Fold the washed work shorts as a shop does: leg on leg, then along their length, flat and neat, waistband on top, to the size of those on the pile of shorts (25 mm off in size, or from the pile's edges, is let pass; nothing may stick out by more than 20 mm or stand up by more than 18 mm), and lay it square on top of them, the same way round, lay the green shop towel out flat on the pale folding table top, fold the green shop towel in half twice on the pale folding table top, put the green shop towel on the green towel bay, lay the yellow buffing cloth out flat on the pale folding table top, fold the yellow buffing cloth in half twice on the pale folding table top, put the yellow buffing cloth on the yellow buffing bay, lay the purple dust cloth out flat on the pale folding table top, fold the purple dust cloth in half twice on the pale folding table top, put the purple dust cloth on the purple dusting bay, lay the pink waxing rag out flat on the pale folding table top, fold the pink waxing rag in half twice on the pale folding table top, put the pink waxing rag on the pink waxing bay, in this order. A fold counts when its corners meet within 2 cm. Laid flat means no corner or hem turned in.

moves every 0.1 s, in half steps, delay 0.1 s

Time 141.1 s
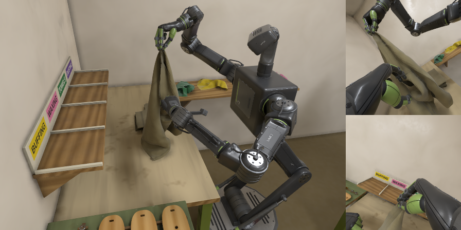C531 R487576521468585459412458480000t514539626i524549625m507552628r490543556l478542551e524594605 L498642496480577561524564427043t515482625i524424626m506424625r490460566l478461560e567638401

L495512518
L495516520e486502511
L494518524
L494520526
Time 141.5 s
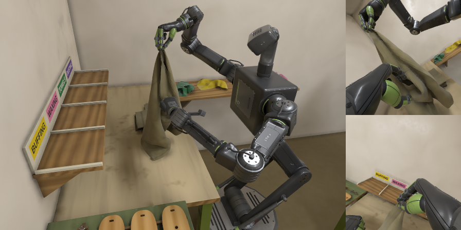C531 R487576521469585459412458480000t514539626i524549625m507552628r490543556l478542551e524595605 L497646500480577561524564427043t515482625i524424626m506424625r490460566l478461560e565639403

L494522526500502500500
L494524524498502499500
L494524524496504500500
L496524525494506499500
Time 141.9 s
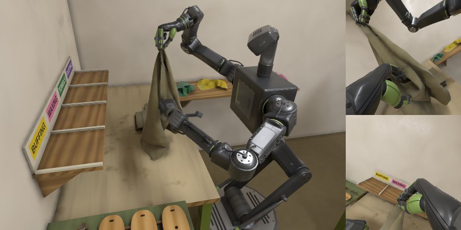C531 R487576521468585459412458480000t514539626i524549625m507552628r490543556l478542551e524595605 L495651505481577560523563426043t515482625i524424626m506424625r490460566l478461560e561641406

L497524523495506497500
L496520521495504497500
L498516517496502500500
L498512513497502501500
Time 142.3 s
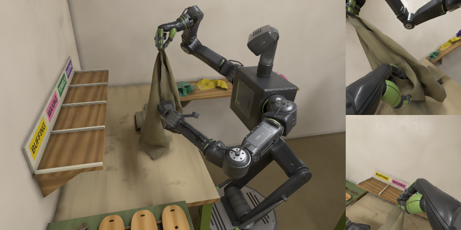C531 R487576521468585459412458480000t514539626i524549625m507552628r490543556l478542551e524595605 L494656510485580558521560423043t515482625i524424626m506424625r490460566l478461560e557643411

L499506506498502499500
hold
hold
hold
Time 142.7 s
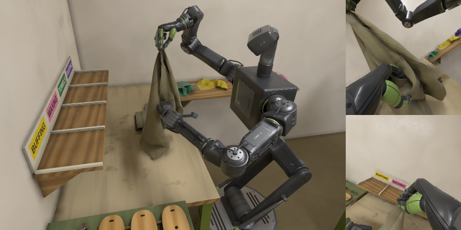C531 R487576521468585459412458480000t514539626i524549625m507552628r490543556l478542551e524595605 L493658511486581557521559422043t515482625i524424626m506424625r490460566l478461560e556643413

hold
hold
L504498497
hold
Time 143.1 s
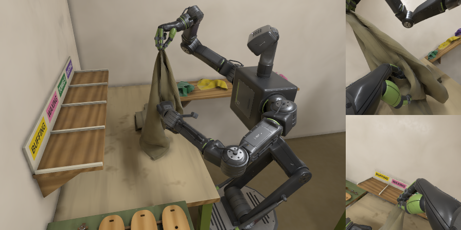C531 R487576521468585459412458480000t514539626i524549625m507552628r490543556l478542551e524595605 L493658511486581557520559422043t515482625i524424626m506424625r490460566l478461560e556643413

hold
hold
hold
hold
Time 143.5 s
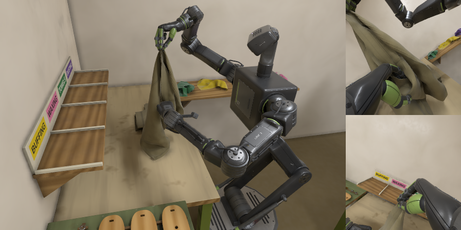C531 R487576521468585459412458480000t514539626i524549625m507552628r490543556l478542551e524595605 L494658511486581557520559422043t515482625i524424626m506424625r490460566l478461560e556643412

hold
hold
hold
L503496499
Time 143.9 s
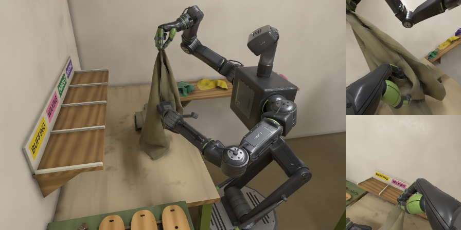C531 R487576521468585459412458480000t514539626i524549625m507552628r490543556l478542551e524595605 L494658511486581557520559422043t515482625i524424626m506424625r490460566l478461560e556643412

hold
hold
hold
hold
hold
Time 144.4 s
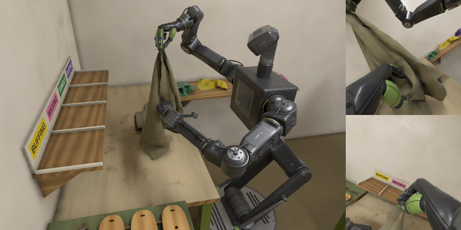C531 R487576521468585459412458480000t514539626i524549625m507552628r490543556l478542551e524595605 L494658511486581557520559422043t515482625i524424626m506424625r490460566l478461560e556643412

hold
hold
hold
hold
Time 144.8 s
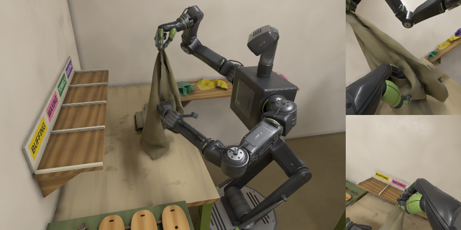C531 R487576521468585459412458480000t514539626i524549625m507552628r490543556l478542551e524595605 L494658511486581557520559422043t515482625i524424626m506424625r490460566l478461560e556643412

hold
hold
hold
hold
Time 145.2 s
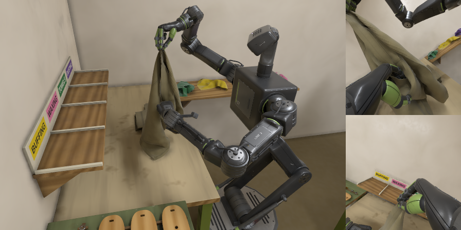C531 R487576521468585459412458480000t514539626i524549625m507552628r490543556l478542551e524595605 L494658511486581557520559422043t515482625i524424626m506424625r490460566l478461560e556643412

hold
hold
hold
hold
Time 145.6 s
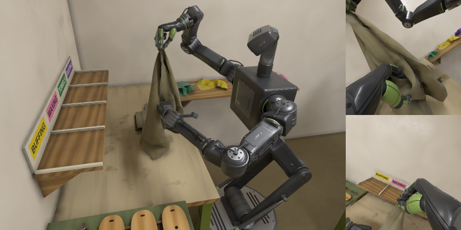C531 R487576521468585459412458480000t514539626i524549625m507552628r490543556l478542551e524595605 L494658511486581557520559422043t515482625i524424626m506424625r490460566l478461560e556643412

hold
hold
hold
hold
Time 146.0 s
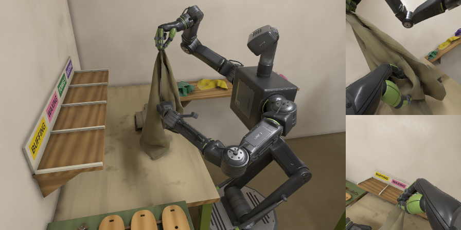C531 R487576521468585459412458480000t514539626i524549625m507552628r490543556l478542551e524595605 L494658511486581557520559422043t515482625i524424626m506424625r490460566l478461560e556643412

hold
hold
hold
hold
hold
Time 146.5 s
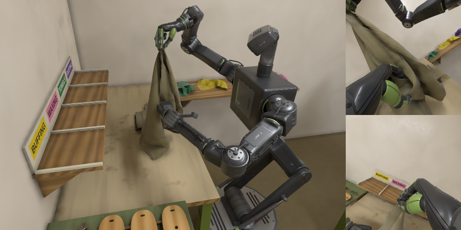C531 R487576521468585459412458480000t514539626i524549625m507552628r490543556l478542551e524595605 L494658511486581557520559422043t515482625i524424626m506424625r490460566l478461560e556643412

hold
hold
hold
hold
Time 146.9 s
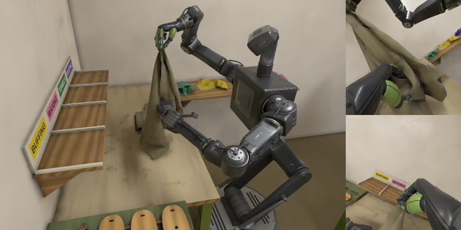C531 R487576521468585459412458480000t514539626i524549625m507552628r490543556l478542551e524595605 L494658511486581557520559422043t515482625i524424626m506424625r490460566l478461560e556643412

hold
hold
hold
hold
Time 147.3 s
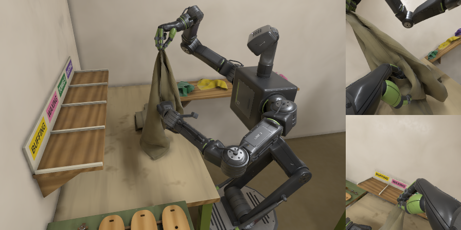C531 R487576521468585459412458480000t514539626i524549625m507552628r490543556l478542551e524595605 L494658511486581557520559422043t515482625i524424626m506424625r490460566l478461560e556643412

hold
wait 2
L503496499496500500500e496484498
L504496497489500499500
L505492498484500496500
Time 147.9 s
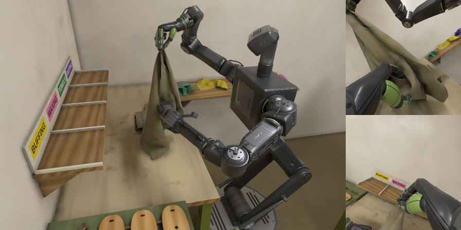C531 R487576521469585459412458480000t514539626i524549625m507552628r490543556l478542551e524595605 L494657511486582555521557420043t515482625i524424626m506424625r490460566l478461560e555640412

L504492500480500495500
L504492500478500495500
L504492500476498494500
L507492499476500494500
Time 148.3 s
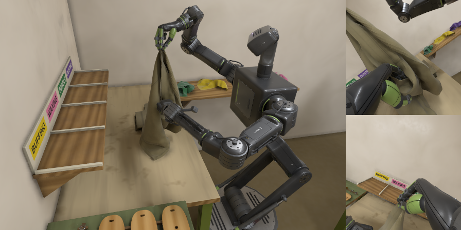C531 R487576521468585459412458480000t514539626i524549625m507552628r490543556l478542551e524595605 L494657510488589544522546414043t515482625i524424626m506424625r490460566l478461560e553633413

L507494499478500495500
L504496500482500495500
L504496500488500496500e492470512
L503496499494500499500
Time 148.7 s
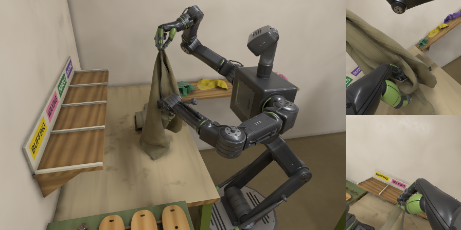C531 R487576521468585459412458480000t514539626i524549625m507552628r490543556l478542551e524595605 L495656510492595529524530408043t515482625i524424626m506424625r490460566l478461560e551624416

hold
hold
hold
hold
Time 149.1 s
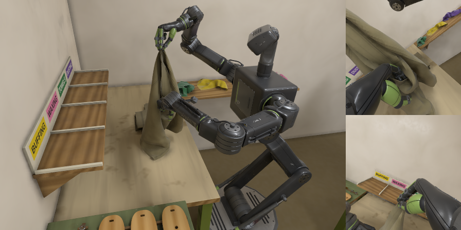C531 R487576521468585459412458480000t514539626i524549625m507552628r490543556l478542551e524595605 L495656510493596527524528407043t515482625i524424626m506424625r490460566l478461560e550621417

hold
hold
hold
hold
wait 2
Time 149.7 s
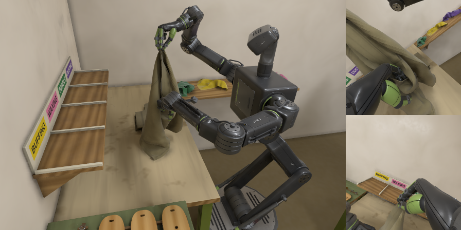C531 R487576521468585459412458480000t514539626i524549625m507552628r490543556l478542551e524594605 L495656510493596527524528407043t515482625i524424626m506424625r490460566l478461560e550621417

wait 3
L502500501t500494500i500506500m500504501
L504504502
L503506504t500494500i500506500m500505500
L503506504t500495500i500506500m500506500
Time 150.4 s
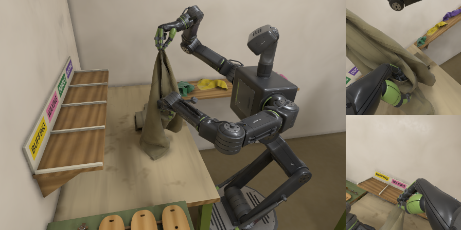C531 R487576521468585459412458480000t514539626i524549625m507552628r490543556l478542551e524594605 L495657510493596527524528407034t515477625i524429626m506427626r490460566l478461560e550622417

Lt500496500i500506500m500506500
Lt500495500i500506500m500506500
Lt500495500i500506500m500506500
Lt500495500i500506500m500506500
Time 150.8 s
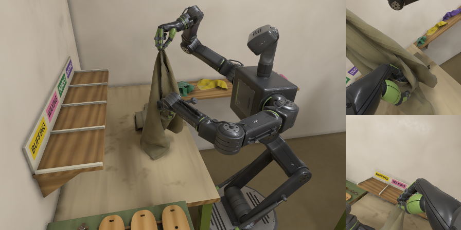C531 R487576521469585459412458480000t514539626i524549625m507552628r490543556l478542551e524595605 L495658511493596527524528407022t515472625i524436626m506435626r490460566l478461560e550622417

Lt500495500i500506500m500506500
Lt500495500i500506500m500506500
Lt500495500i500507500m500506500
Lt500495500i500507500m500506500
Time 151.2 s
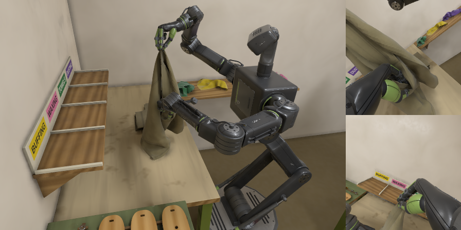C531 R487576521468585459412458480000t514539626i524549625m507552628r490543556l478542551e524595605 L495658511493596527524528407008t515466625i524444626m506442626r490460566l478461560e550622417

L503500499t500495500i500507499m500506499
Lt499494499i500507498m500506499
Lt500494499m500506499
Lt500493500m500506500
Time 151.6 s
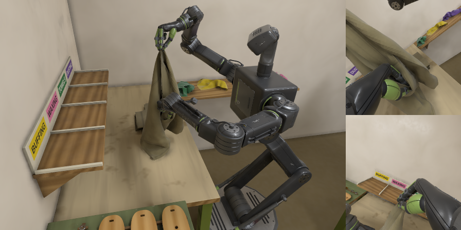C531 R487576521469585459412458480000t514539626i524549625m507552628r490543556l478542551e524595605 L495658511493596527524528407000t515462625i525450626m506448626r490460566l478461560e550622417

Lt501491498i498504499m500504498
Lt503476490i495511495m499511493r500500497l501500498
Lt505462480i492518491m498519488
Lt506458476i492520490m497521487r500500497l501500497
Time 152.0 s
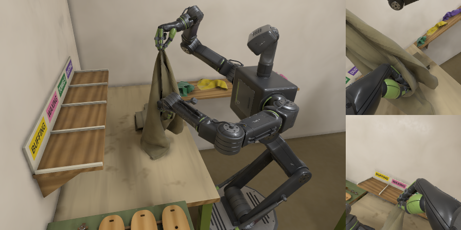C531 R487576521469585458412458480000t514539626i524549625m507552628r490543556l478542551e524595605 L495658511493596527524528407000t515461625i524452625m507449626r490460565l479461559e550622417

Lr500500497l501500497
Lt506460477i492518490r500500497
Lr500500497l500500498
Lr500500497l500500498
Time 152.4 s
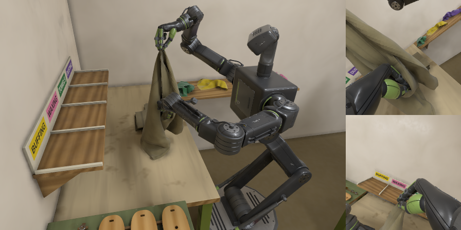C531 R487576521469585458412458480000t514539626i524549625m507552628r490543556l478542551e524595605 L495658511493596527524528407000t514459625i524453625m506451626r490460561l479461556e550622417

Ll500500498
Lr500499497l500499498
Ll500499498
hold
Lr499499499l500499499
Ll500499499
L503496495r500499499l500499499
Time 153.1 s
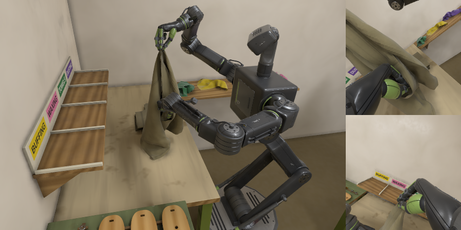C531 R487576521468585458412458480000t514539626i524549625m507552628r490543556l478542551e524595605 L495658511493596527524528407000t514459625i524453625m506450626r490459557l478459552e550622417

R504498500 L504492484500498500500r500498499l500499499
R506500501 L508486471500496500500
R506504501 L511484456500496500500
R506504501498498499500 L513480448500496500500
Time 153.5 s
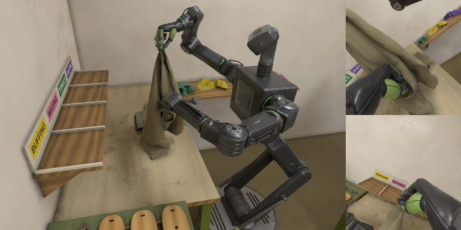C531 R488576522468585458412457480000t514539626i524549625m507552628r490543556l478542551e524595606 L496656506492596527526528407000t514458625i524453625m506451625r490457556l478458551e552622415

R504504500497496496500 L514474442500494500500
R504502502497496496500 L512468441500494500500
R502500505496496496500 L513466439498494499500e537486467
R502500505493494496500e504512513 L515464440498494499500
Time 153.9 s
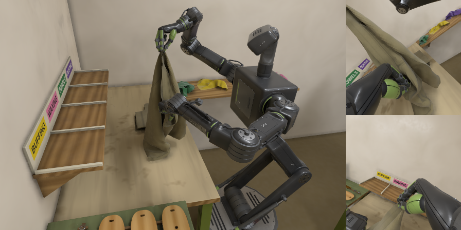C531 R488578522471585456411459478000t514539626i524549625m507552628r490543556l478542551e524597607 L498651494491596526530528409000t514458625i524453625m506451625r490457556l478458551e559621407

R502500505491494495500 L516462443500494500500
R503498508492494494500 L514460446500494500500
R501500507492492494500 L515456449501494498500
R501498507494492495500 L514452451501494498500
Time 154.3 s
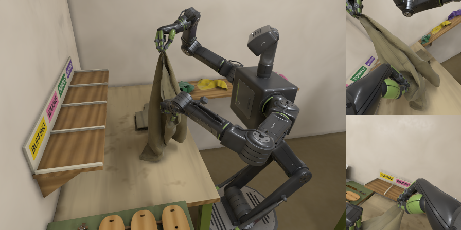C531 R488578523477583449411461477000t514539626i524549625m507552628r490543556l478542551e525599610 L501643482490596526534527410000t514458625i524453625m506451625r490457556l478458551e567618401

R502500505494494495500 L513452453500492500500
R502502505492494494500 L513450453500492500500e528480485
R502500505492494494500 L510450454500492500500
R501500507492494494500 L507450454502492501500
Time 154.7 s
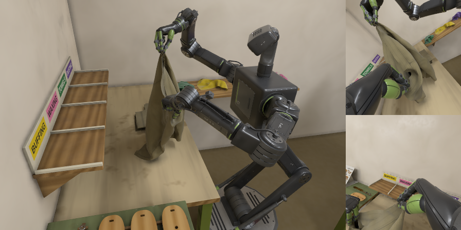C531 R488579524484581443410464474000t514539626i524549625m507552628r490543556l478542551e525603613 L503631470489596525540528413000t514458625i524453625m506451625r490457556l478458551e575614396

R502500505492494494500 L505450455502494501500
R502498505492494494500 L504446457502494501500
R502498505492494494500 L506442461502492501500
R502500505492494494500 L510440462500492500500e517476497
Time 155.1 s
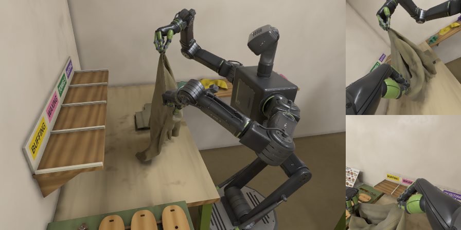C531 R488579524490578438410467472000t514539626i524549625m507552628r490543556l478542551e525605614 L503622462487596527544530415000t514458624i524453625m506451625r490457556l478458551e578613395

R504502506494492495500 L509438464499492502500
R503500508494492495500 L507438468502492501500
R501500507492494494500 L505436473504490502500
R499502506492494494500 L503436477504490502500
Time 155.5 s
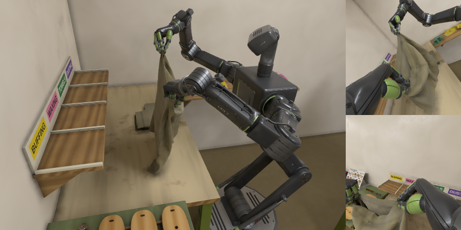C531 R488580525497575434410469469000t514539626i524549625m507552628r490543556l478542551e525608615 L505609454485595527549531418000t514458624i524453625m506451625r490457556l478458551e580608394

R499500506494494495500 L505438480504492502500
R499500506495494493500 L508438484503492504500e505474507
R499500506495494493500 L507434486503490504500
R500500504494492495500 L506434488504490504500
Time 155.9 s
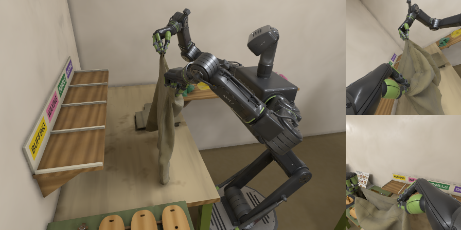C531 R488581525505571430410472466000t514539626i524548625m507552628r490543556l478542551e525611616 L505594450481594528553534422000t514458624i524453625m506451625r490457556l478458551e581601396

R499498506496494496500 L505438491505492503500
R499498506496496496500 L502446492504492502500
R499500506497496496500 L499456493
L500470496501496503500
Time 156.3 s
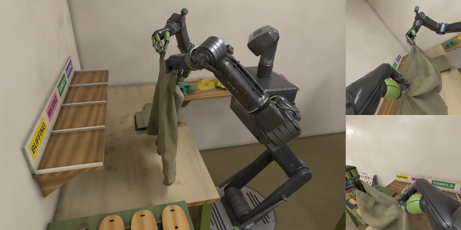C531 R488581525510568428411474463000t515539626i524548625m507552628r490543556l478542551e524613616 L505584449479593529556536425000t514458624i524453625m506451625r490457556l478458551e580597398

L502482496
R502498505500500500500 L503492495502496501500
hold
hold
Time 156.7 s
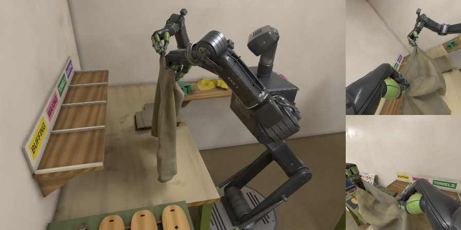C531 R488581525511568427411474462000t515539626i524549625m507552628r490543556l478542551e524613616 L505581449478593529557536426000t514458624i524452625m506451625r490457556l478458551e579595400

hold
hold
hold
hold
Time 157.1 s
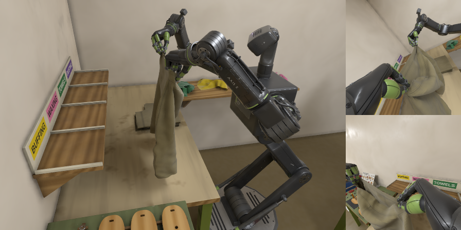C531 R488581525511568427411474462000t515539626i524549625m507552628r490543556l478542551e524614616 L505581449478593529557536426000t514458624i524452625m506451625r490457556l478458551e579596400

hold
hold
hold
hold
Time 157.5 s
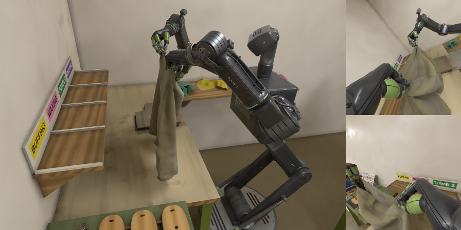C531 R488581525511568427411474462000t515539626i524549625m507552628r490543556l478542551e524614616 L505581449478593529557536426000t514458624i524452625m506451625r490457556l478458551e579596400

hold
hold
hold
hold
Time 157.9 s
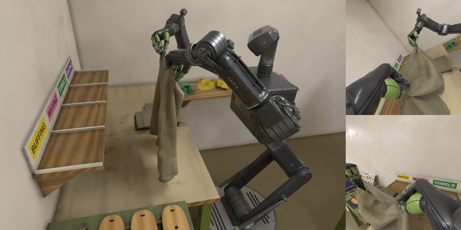C531 R488581525511568427411474462000t515539626i524549625m507552628r490543556l478542551e524614616 L505581449478593529557536426000t514458624i524452625m506451625r490457556l478458551e579596400

hold
hold
hold
hold
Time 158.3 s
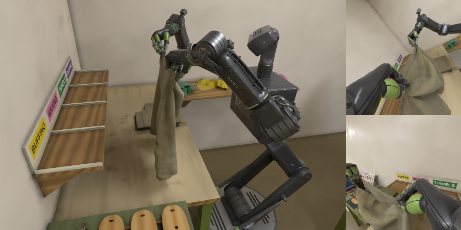C531 R488581525511568427411474462000t515539626i524549625m507552628r490543556l478542551e524614616 L505581449478593529557536426000t514458624i524452625m506451625r490457556l478458551e579596400

hold
hold
hold
hold
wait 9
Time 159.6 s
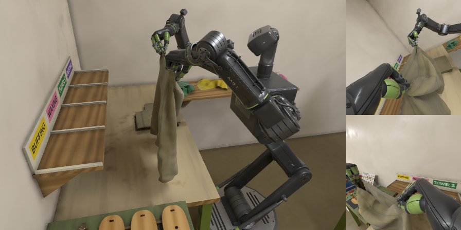C531 R488581525511568427411474462000t515539626i524549625m507552628r490543556l478542551e524614616 L505581449478593529557536426000t514458624i524452625m506451625r490457556l478458551e579596400

hold
hold
hold
hold
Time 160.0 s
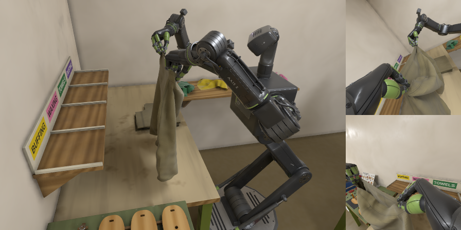C531 R488581525511568427411474462000t515539626i524549625m507552628r490543556l478542551e524614616 L505581449478593529557536426000t514458624i524452625m506451625r490457556l478458551e579596400

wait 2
B499500500
B491503500
B477509499
R511494505 B463515498
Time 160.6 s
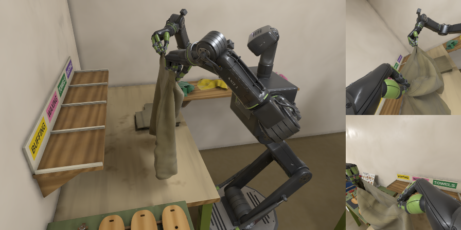C531 R488582525511568427411474462000t515539626i524549625m507552628r490543556l478542551e526613616 L505581449478593529557536426000t514458624i524452625m506451625r490457556l478458551e581595400

B456518498
B454518498
B461515498
B474510499
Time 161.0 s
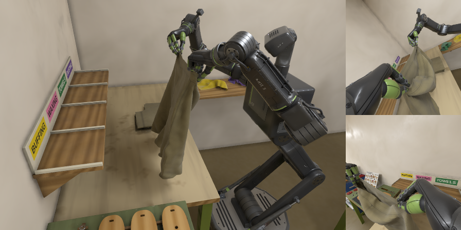C531 R510580523510568427411473463000t515539626i524549625m507552628r490543556l478542551e545613614 L527580447478593529556537426000t514458624i524452625m506451625r490457556l478458551e599596397

hold
hold
hold
hold
